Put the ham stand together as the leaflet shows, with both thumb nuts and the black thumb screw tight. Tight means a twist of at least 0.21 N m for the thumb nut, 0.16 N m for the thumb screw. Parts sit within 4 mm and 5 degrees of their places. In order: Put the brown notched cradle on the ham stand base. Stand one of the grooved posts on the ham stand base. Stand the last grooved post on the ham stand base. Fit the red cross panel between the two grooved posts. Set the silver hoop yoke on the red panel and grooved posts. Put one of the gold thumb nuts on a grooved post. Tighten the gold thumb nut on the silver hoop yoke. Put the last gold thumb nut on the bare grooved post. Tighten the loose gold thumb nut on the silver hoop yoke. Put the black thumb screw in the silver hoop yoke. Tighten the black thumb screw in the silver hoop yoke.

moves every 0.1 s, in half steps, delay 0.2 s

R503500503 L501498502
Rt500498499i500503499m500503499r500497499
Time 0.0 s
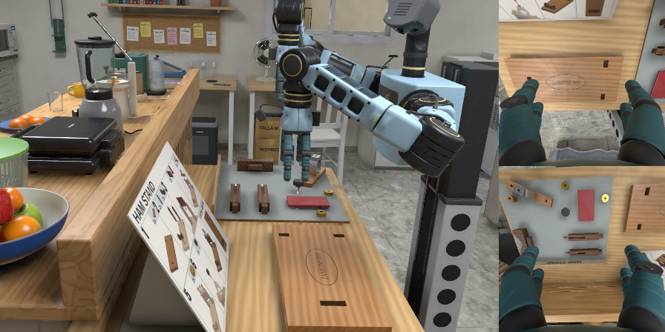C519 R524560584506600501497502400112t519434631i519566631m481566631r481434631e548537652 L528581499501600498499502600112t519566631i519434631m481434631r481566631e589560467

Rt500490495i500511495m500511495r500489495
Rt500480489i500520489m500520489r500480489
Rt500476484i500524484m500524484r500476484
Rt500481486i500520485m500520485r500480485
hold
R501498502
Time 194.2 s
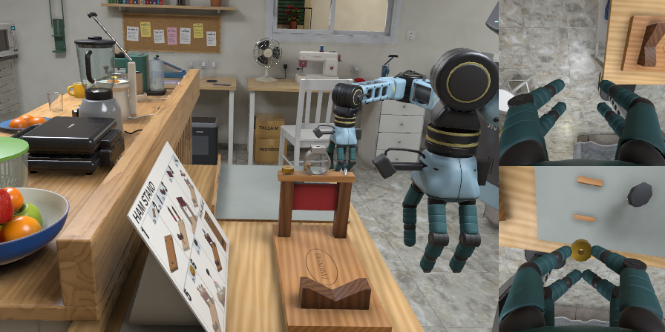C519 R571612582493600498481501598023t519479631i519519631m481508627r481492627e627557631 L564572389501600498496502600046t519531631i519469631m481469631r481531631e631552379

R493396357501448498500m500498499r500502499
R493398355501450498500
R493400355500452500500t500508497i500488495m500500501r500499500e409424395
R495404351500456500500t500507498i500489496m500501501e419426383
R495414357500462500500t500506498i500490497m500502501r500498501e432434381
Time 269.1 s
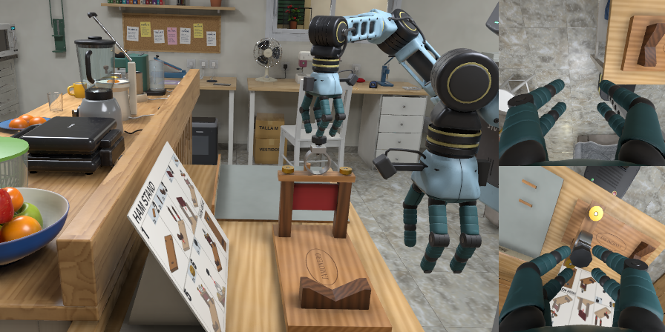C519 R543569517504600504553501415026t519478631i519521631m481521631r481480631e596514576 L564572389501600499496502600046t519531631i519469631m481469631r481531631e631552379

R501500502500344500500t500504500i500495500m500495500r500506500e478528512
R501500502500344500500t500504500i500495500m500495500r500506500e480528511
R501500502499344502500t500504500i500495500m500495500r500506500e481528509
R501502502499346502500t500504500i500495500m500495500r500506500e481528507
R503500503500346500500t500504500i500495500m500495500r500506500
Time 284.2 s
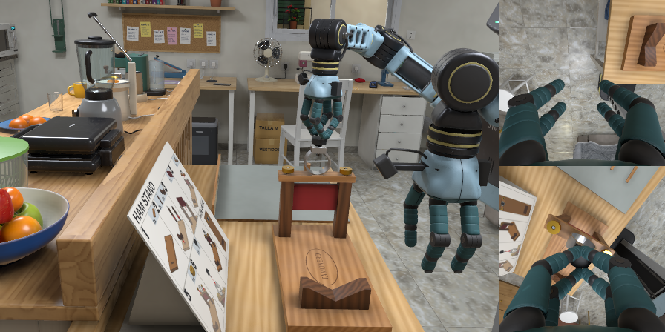C519 R546571519496600504591502541000t519494630i519504631m481505631r481496631e590523581 L564572389501600499496501600046t519531631i519469631m481469631r481531631e631552379

R501512504501666498500e519470483
R501512504501666498500
R501512504501668498500
R501510504501658498500
R503504505501618498500
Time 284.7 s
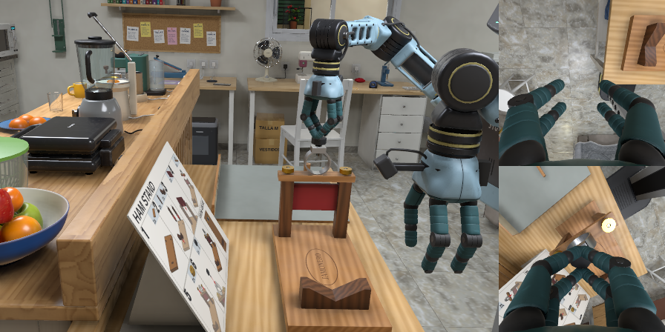C519 R544571517502600505577501436000t519494630i519504631m481505631r481496631e593518579 L564572389501600499496501600046t519531631i519469631m481469631r481531631e631552379

R503498503501560498500
R503496503502482499500
R503496503502414501500
R503496503500368500500
R503498503500346500500e480526513
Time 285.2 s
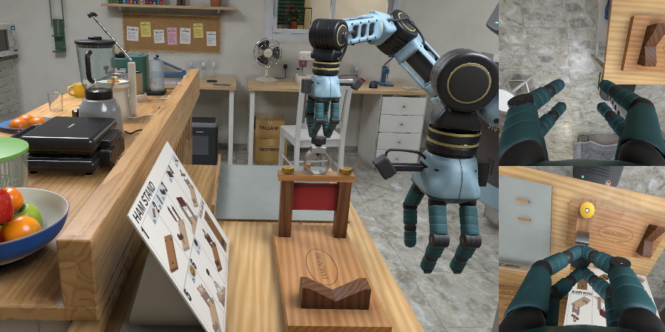C519 R542570517505600503521501402000t519494630i519504631m481505631r481496631e596514577 L564572389501600498496502600046t519531631i519469631m481469631r481531631e631552379

R503498503500340500500e480526511
R503500503500338500500e481526509
R501498502500336500500
R501500502500336500500
R501498502500336500500
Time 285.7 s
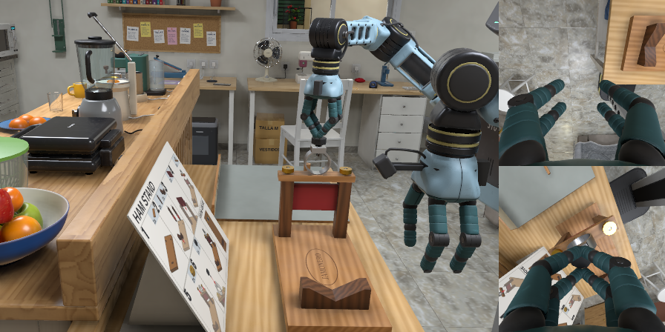C519 R545570517501600506593502463000t519494630i519504631m481505631r481496631e592519579 L564572389501600499496502600046t519531631i519469631m481469631r481531631e631552379

R503500503500336500500
R501498502500336500500e484524504
R501500502500336500500e487522502
R501500502499336502500
R503500503500336500500
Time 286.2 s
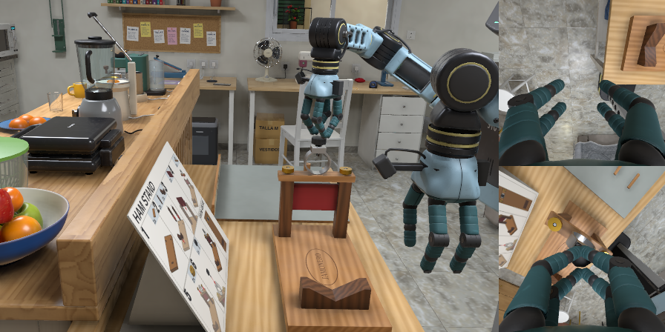C519 R546570520495600504574501567000t519494630i519504631m481505631r481496631e589525581 L564572389501600499496502600046t519531631i519469631m481469631r481531631e631552379

R503500503500336500500
R501500502500336500500
R501500502500334500500
R501500502500334500500e490520499
R503498503500336500500e492518500
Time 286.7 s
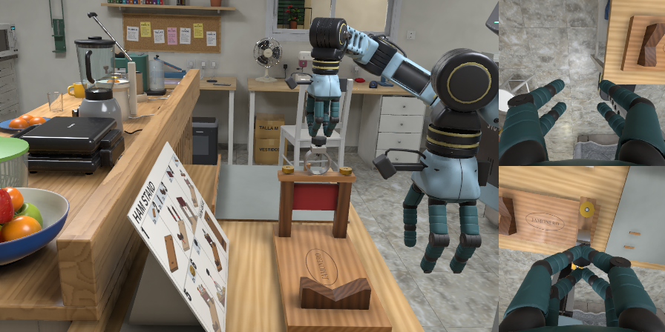C519 R545570523495600497472501596000t519494630i519504631m481505631r481496631e586530582 L564572389501600499496502600046t519531631i519469631m481469631r481531631e631552379

R503500503500336500500e492516498
R503500503500336500500
R502500501500344500500
R502500501500384500500
hold
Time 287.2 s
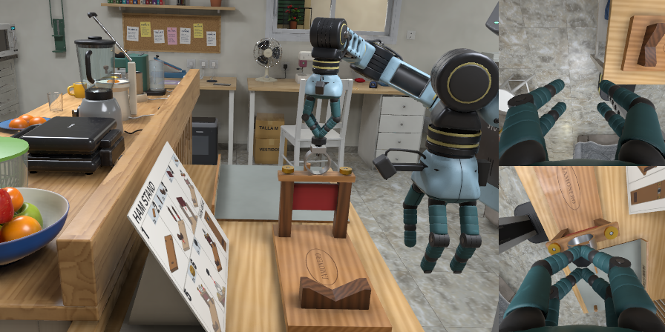C519 R541570523500600494401501517000t519494630i519504631m481505631r481496631e584534582 L564572389501600499496502600046t519531631i519469631m481469631r481531631e631552379

hold
R503498503
hold
hold
R503508503
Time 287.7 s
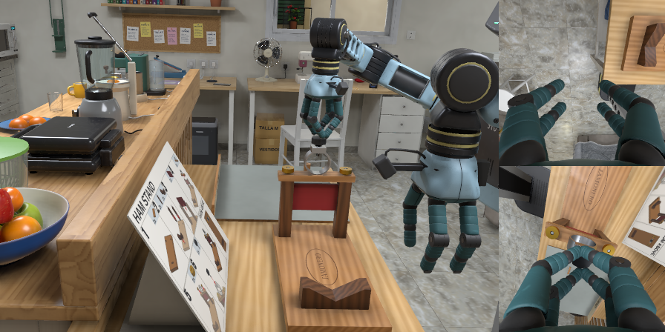C519 R540570521503600495406501467000t519494630i519504631m481505631r481496631e583535582 L564572389501600499496502600046t519531631i519469631m481469631r481531631e631552379

R503514503500508500500
R503514503500550500500
R501512502500598500500
R501512502498636499500e506488502
R501512502498654499500e508484502
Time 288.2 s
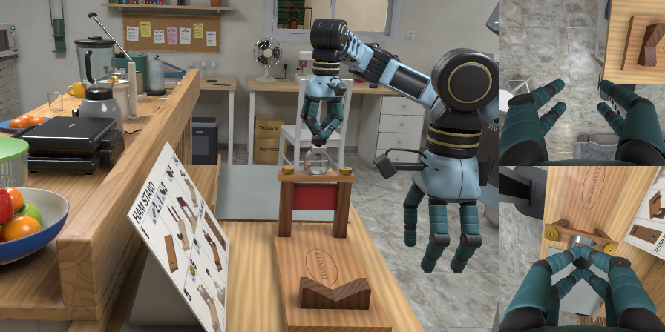C519 R541571522502600495402501479000t519494630i519504631m481505631r481496631e583536582 L564572389501600499496501600046t519531631i519469631m481469631r481531631e631552379

R501512502498662499500e508482502
R501512502498664499500e508484500
R501512502498666499500e508484500
R501512502498666499500e508484500
R503512503498666499500e510482501
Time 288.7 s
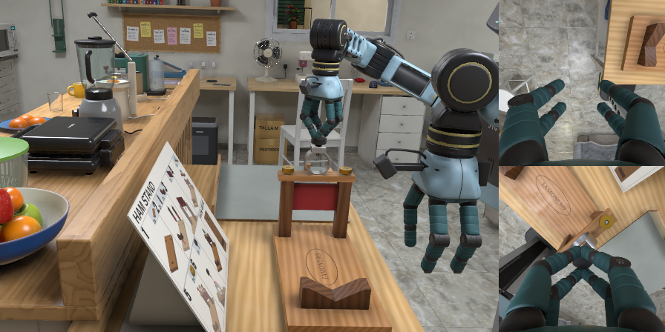C519 R543571523496600495432501573000t519494630i519504631m481505631r481496631e585532582 L564572389501600499496502600046t519531631i519469631m481469631r481531631e631552379

R503512505498666499500
R503512505500666500500
R503512503500668500500
R504512501500668500500
R502512501500666500500e514476494
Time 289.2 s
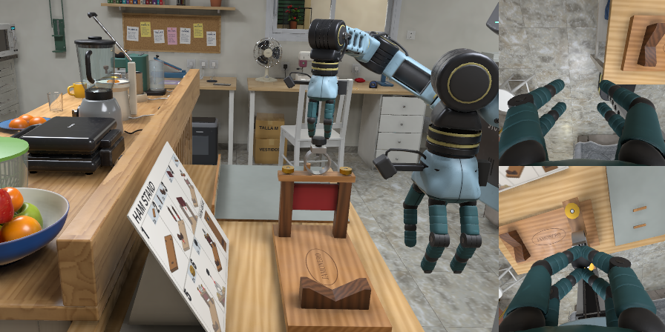C519 R546571522494600501536501593000t519494630i519504631m481505631r481496631e587528582 L564572389501600498496502600046t519531631i519469631m481469631r481531631e631552379

R501510502500666500500
R503510503502666501500
R503510503502666501500
R501510502500666500500
R501510502500666500500e517472484
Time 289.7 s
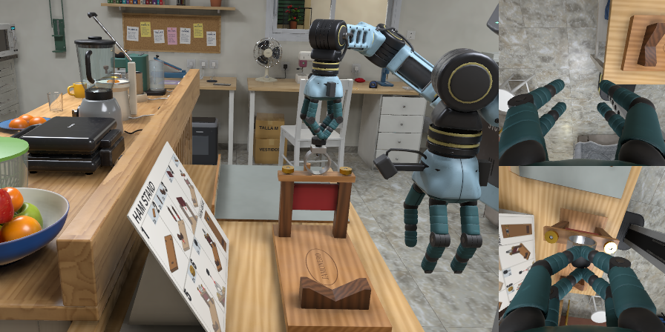C519 R546571518498600505600502508000t519494630i519504631m481505631r481496631e590523581 L564572389501600499496501600046t519531631i519469631m481469631r481531631e631552379

R501510502501666498500e518470482
R501510504501666498500e519470478
R501510504501660498500e518472480
R501502504501618498500
R502494507501562498500
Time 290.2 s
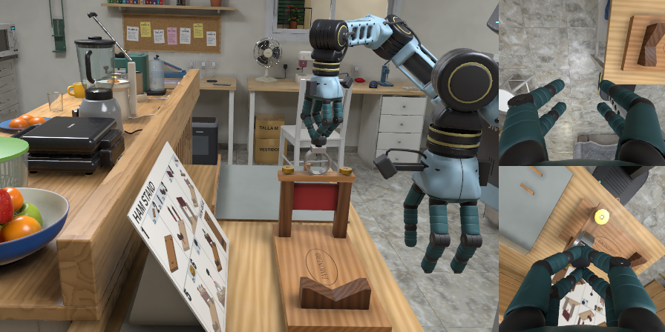C519 R543571517504600504552501414000t519494630i519504631m481505631r481496631e594517578 L564572389501600499496501600046t519531631i519469631m481469631r481531631e631552379

R503494505501486498500
R501494502500422500500
R502496501500380500500
R504498501500360500500
R503498503500354500500
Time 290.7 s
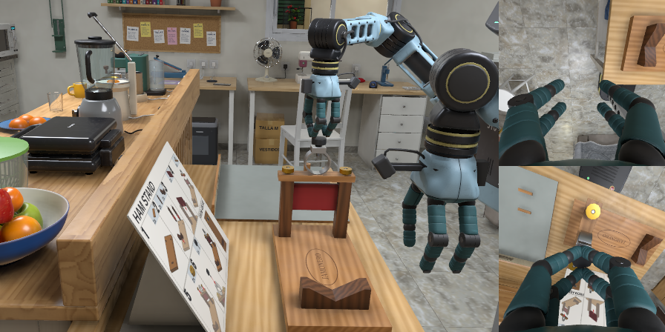C519 R542570517505600504540501408000t519494630i519504631m481505631r481496631e595515577 L563572389501600498496502600046t519531631i519469631m481469631r481531631e631552379

R503500503500352500500e483524510
R501500502500350500500
R501500502500350500500
R501500502500350500500
R503500503500350500500
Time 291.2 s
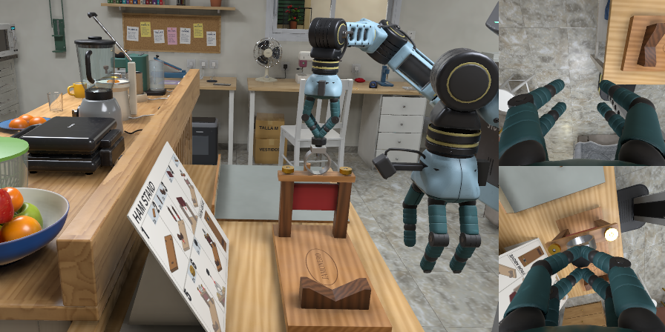C519 R545570518500600506599501483000t519494630i519504631m481505631r481496631e591520580 L564572389501600499496502600046t519531631i519469631m481469631r481531631e631552379

R503500503500350500500
R503500503500350500500e488522505
R503500503500352500500e489520503
R503500503500352500500e489520503
R503500503500350500500e489522503
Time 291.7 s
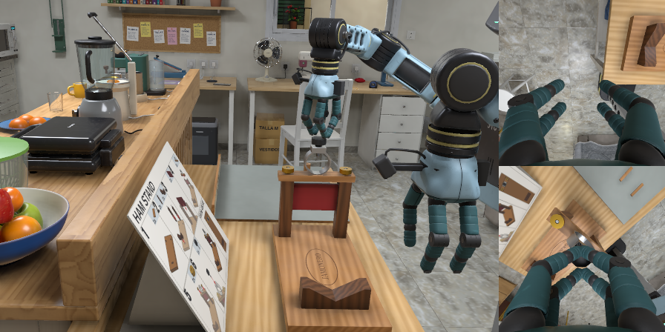C519 R546570520495600503566501575000t519494630i519504631m481505631r481496631e588526581 L564572389501600499496502600046t519531631i519469631m481469631r481531631e631552379

R501500502498358499500e489522501
R501500502498396499500
R501500502500440500500
R503500503499474502500
hold
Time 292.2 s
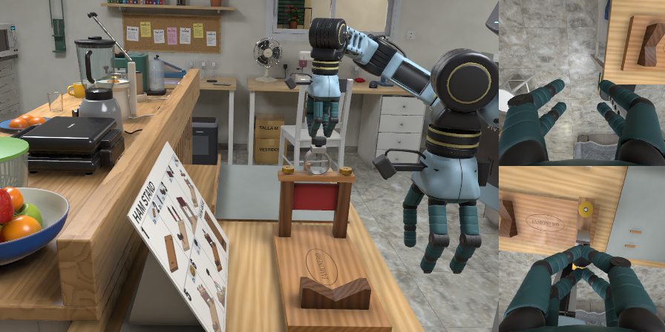C519 R545570523495600498482501598000t519494630i519504631m481505631r481496631e586529582 L564572389501600499496502600046t519531631i519469631m481469631r481531631e631552379

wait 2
Rm500466474r500534474
Rt500513492i500478484m500477484r500523484
Rt500494499i500502497m500501496r500499496
Rt500482501i500520500m500519500r500481500
Rt500481502i500522501m500520501r500479501
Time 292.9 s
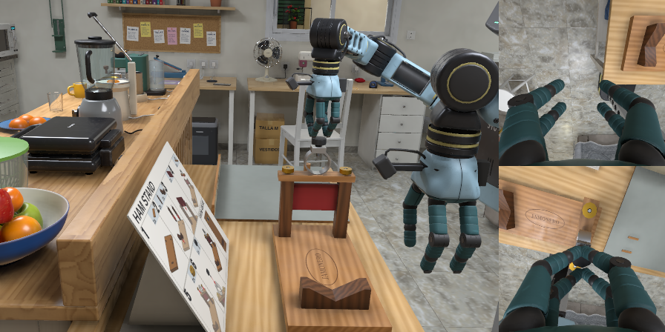C519 R545570523494600497475501597000t519494630i519504631m481505631r481495631e586530582 L564572389501600499496502600046t519531631i519469631m481469631r481531631e631552379

hold
hold
Rm500504500r500496500
hold
hold
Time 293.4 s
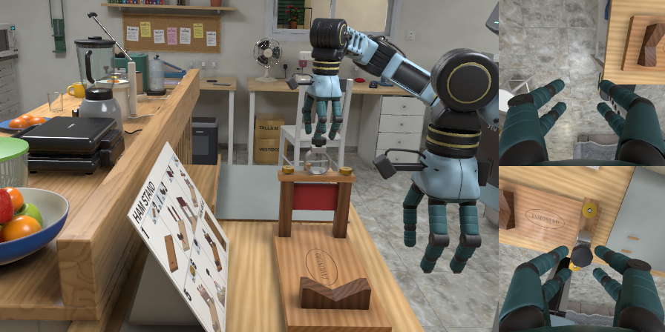C519 R545570523494600497475501597035t519474631i519526631m481525631r481475631e586530582 L564572389501600499496502600046t519531631i519469631m481469631r481531631e631552379

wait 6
R502500501
R502508501
R502518501
R501526502
R501526502
hold
R503510503
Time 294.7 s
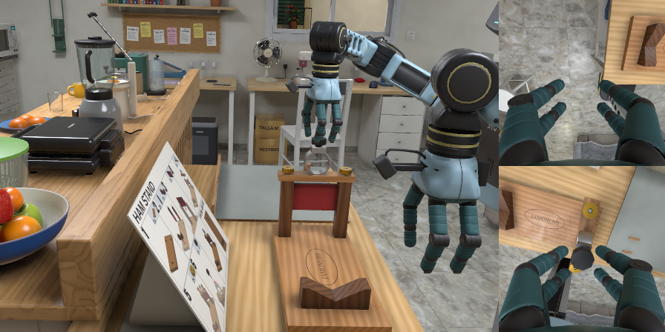C519 R545573523494600497475501597035t519474631i519526631m481526631r481474631e586531583 L564572389501600499496501600046t519531631i519469631m481469631r481531631e631552379

R503504503
hold
hold
hold
R501498502501500498500t500513500i500488500m500488500r500512500
R499496504
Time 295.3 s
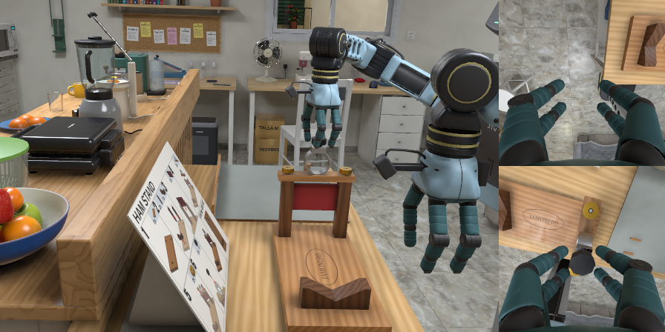C519 R545575523494600497475501597035t519474631i519526631m481526631r481474631e585532583 L564572389501600499496502600046t519531631i519469631m481469631r481531631e631552379

Rt500508500i500489500m500489500r500511500
Rt500506498i500490497m500490497r500510497
Rt500511494i500485493m500483492r500516492
Rt500509495i500488494m500486493r500514493
Rt500507497i500491496m500488495r500512495
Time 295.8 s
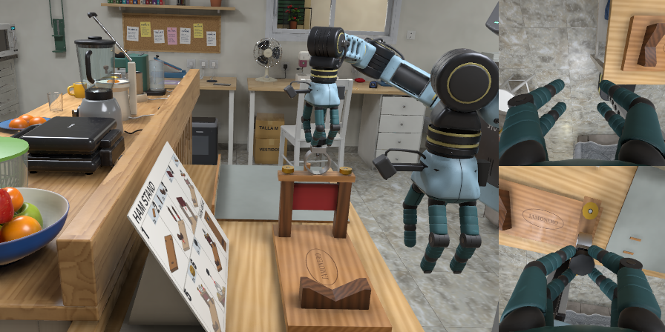C519 R544575523495600497475501597014t519485632i519515631m481516632r481484632e585532583 L564572389501600499496502600046t519531631i519469631m481469631r481531631e631552379

Rt500507497i500489495m500486494r500514494
Rt500510496i500485493m500482492r500518492
Rt499511496i500484493m500481491r500520491
Rt499511495i500483492m500480490r500520490
Rr500520490
hold
Ri500483492m500480490r500521490
Rt499511495i500482491m500479489
hold
Ri500481491m500478489r500522489
Rt499512495
Ri500480490m500477488r500523488
R502494501
hold
Rt499513494i500479489m500476487r500524487
hold
R503494503
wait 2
R504494501500534500500
R504494501500570500500
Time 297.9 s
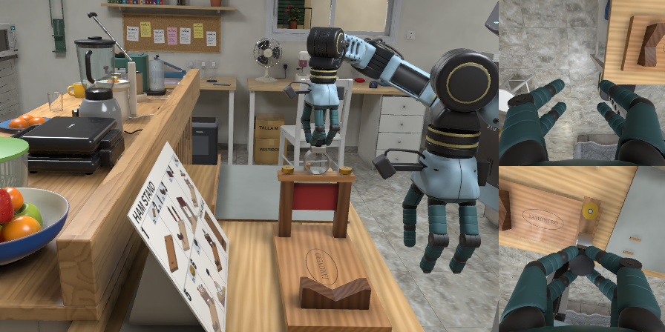C519 R544575523495600498475501597008t519488629i519512629m481513630r481486630e585532583 L563572389501600499496502600046t519531631i519469631m481469631r481531631e631552379

R504494501500598500500
R504494501499610502500
R504494501499614502500e510480494
R503494503499608502500e510478493
R503494503500580500500e506484493
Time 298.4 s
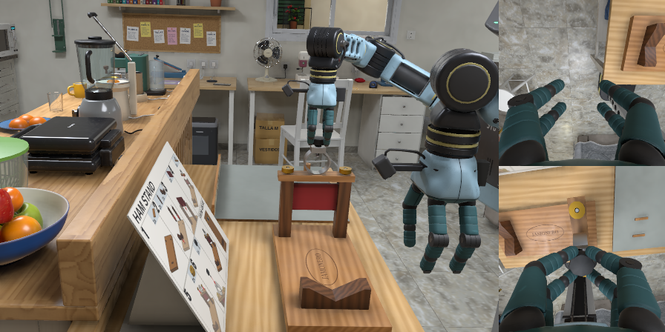C519 R545575522495600500518501598008t519488629i519512629m481514630r481486630e586530582 L563572389501600499496502600046t519531631i519469631m481469631r481531631e632552379

R501494502500546500500
hold
hold
R503494503
hold
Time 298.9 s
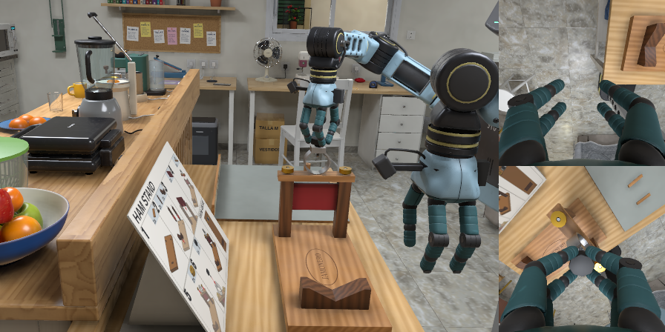C519 R545575520495600503563501578008t519488629i519512629m481514630r481486630e587528582 L563572389501600499496502600046t519531631i519469631m481469631r481531631e632552379

R503494503500506500500
R503494503500530500500
R504494501500558500500
R504494501499580502500
R504494501499584502500
